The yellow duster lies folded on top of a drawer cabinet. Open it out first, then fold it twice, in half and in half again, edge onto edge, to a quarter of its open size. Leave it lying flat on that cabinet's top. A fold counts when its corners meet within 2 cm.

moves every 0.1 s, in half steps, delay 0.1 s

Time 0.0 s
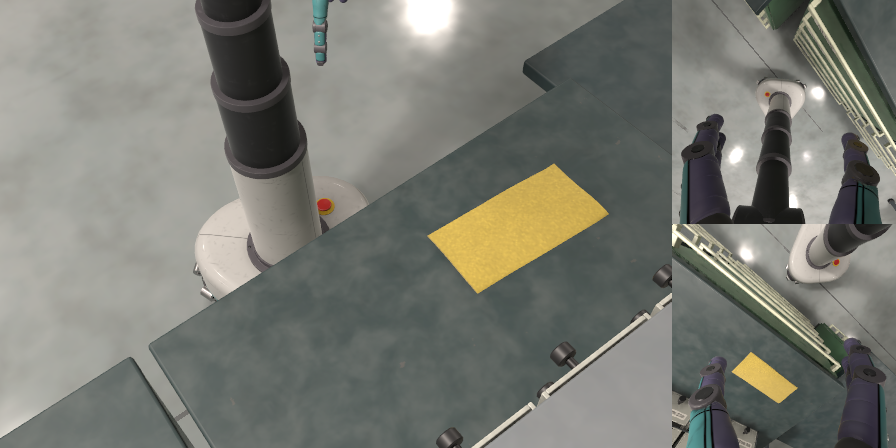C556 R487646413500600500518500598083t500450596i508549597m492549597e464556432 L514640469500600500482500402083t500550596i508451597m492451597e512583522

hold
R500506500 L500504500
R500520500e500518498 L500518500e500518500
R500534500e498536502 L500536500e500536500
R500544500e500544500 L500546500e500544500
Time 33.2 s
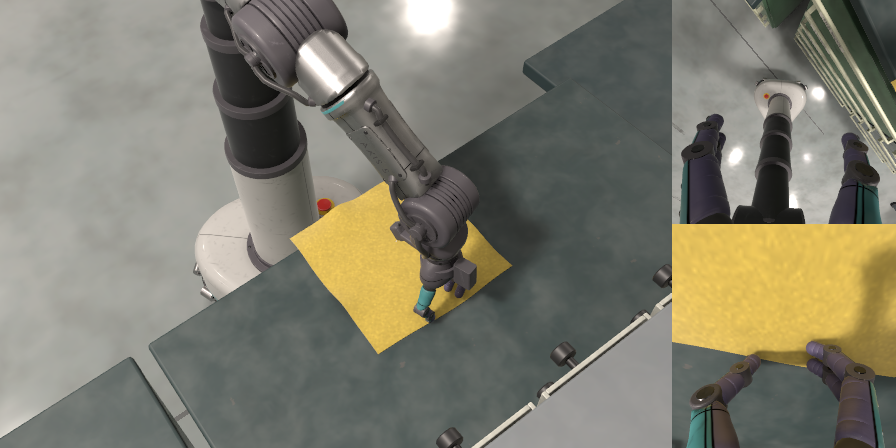C556 R514702356505600493566502575034t500477596i508522597m492522597e479626389 L514653469500600500482500402083t500550596i508451597m492451597e512596522

R501480510498496500500t500495500i500509500m500506500
R499466522496488501500t500491501i500510500m500509500
R497468538494466503500t500491500i500508500m500509500
R497476552489444505500
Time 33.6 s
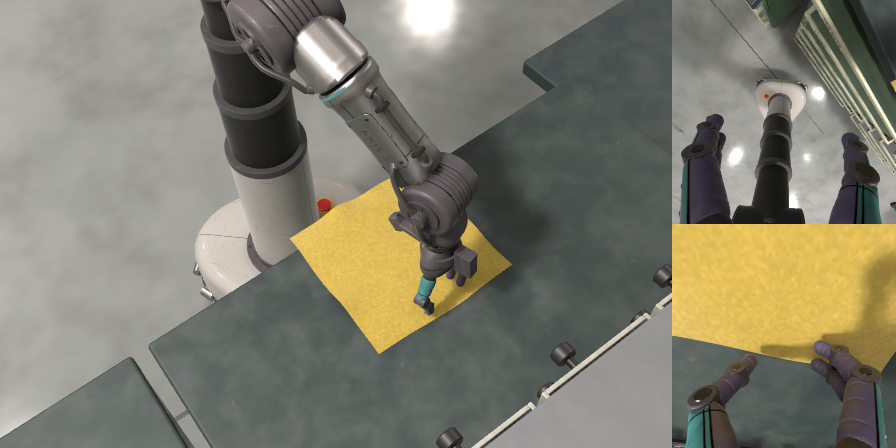C556 R514697359505599491560504580047t500471596i508530597m492528597e479616390 L514653469500600500482500402083t500550596i508451597m492451597e512596522

R496484562487434506500
R495488568487434506500
R497488570487434506500m500501500
R495488570489434507500
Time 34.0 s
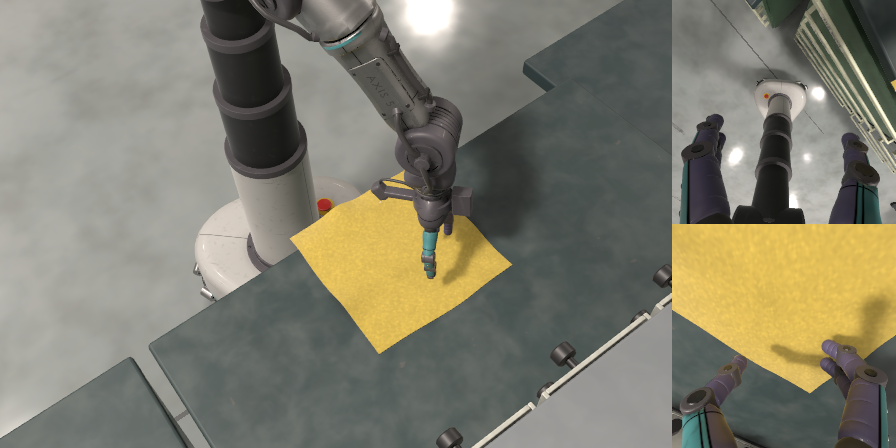C556 R513694373507598484515515598055t500466596i508533597m492533597e483605397 L514653469500600500482500402083t500550596i508451597m492451597e512596522

R495490570489434507500
R495490570487434504500
R495488570487434504500
R495490564489442507500
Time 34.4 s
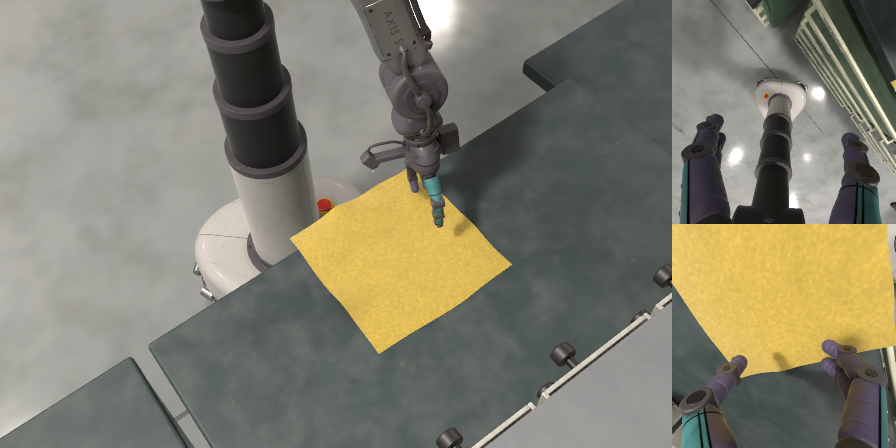C556 R512691389512597479464524590055t500466596i508533597m492533597e490598413 L514653469500600500482500402083t500550596i508451597m492451597e512596522

R497494536494466503500
R499498510
hold
hold
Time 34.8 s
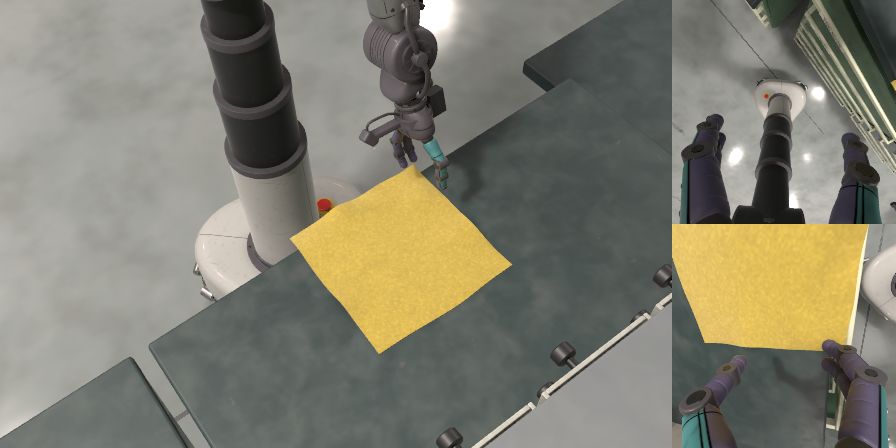C556 R512690395515596478446526580055t500466596i508533597m492533597e493597420 L514653469500600500482500402083t500550596i508451597m492451597e512596522

R487514518493500495500t500502501i500499500m500498500
R477526535483500490500t500505500i500496500m500496500e550556640
R476528541478500485500m500495500e532572635
R479532536476500483500i500496500m500496500e514566591
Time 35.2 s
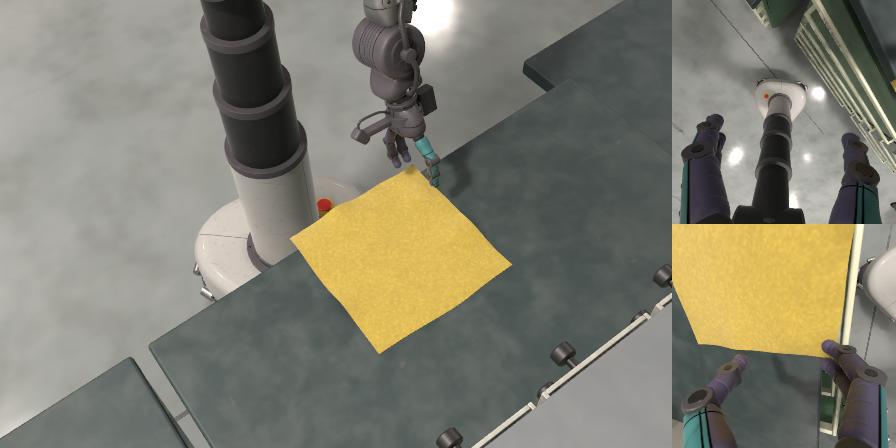C556 R509694400520593470447536577051t500469596i508532597m492531597e500607443 L514653469500600500482500402083t500550596i508451597m492451597e512596522

R482538530476498483500i500497500e508550543
R488542517478500485500t500499500e509550511
R494540503478502485500t500505500i500495499m500495499e508554499
R503528492485502490500t500501500i500499500m500499500e507534491
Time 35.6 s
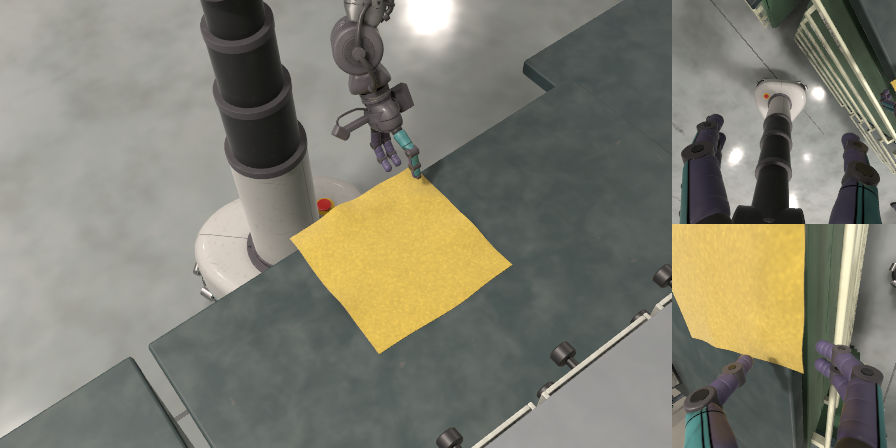C556 R506702405531584455452555569046t500471596i508528597m492528597e502619448 L514654469500600500482500402083t500550596i508451597m492451597e512596522

R510514483t500504500i500497500m500497500e505514476
R513504480t500499500i500501500m500502500e504500472
R511494481e501490474
R508482487e499480478
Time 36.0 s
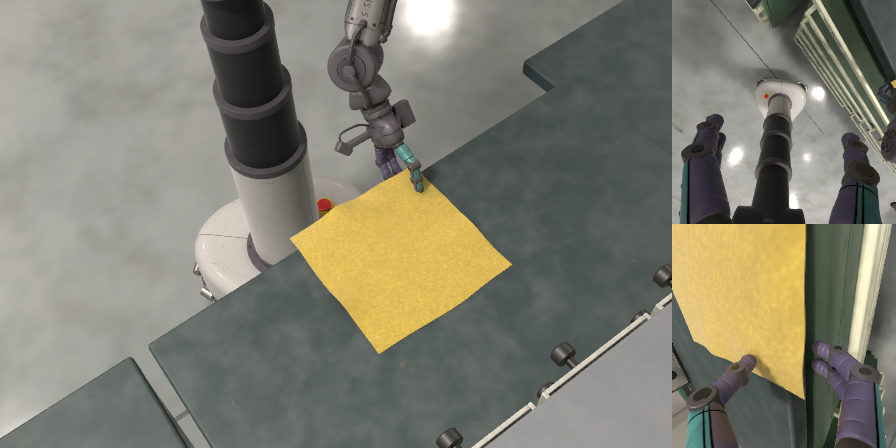C556 R508705402533581451454559567041t500473596i508526597m492526597e503619443 L514654469500600500482500402083t500550596i508451597m492451597e512596522

R505476493e498472488
R503472496e496468487
R500470498e493470489
R500480500m500499500
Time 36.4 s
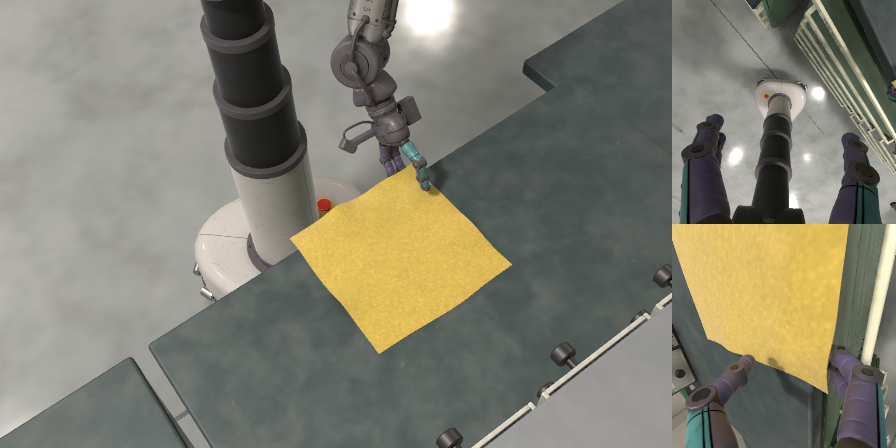C556 R509700400533581451455559567045t500472596i508528597m492528596e502613440 L514653469500600500482500402083t500550596i508451597m492451597e512596522

hold
hold
hold
R500502500502500502500t500502500i500497500m500497500
R498502502t500505500i500495500m500495500
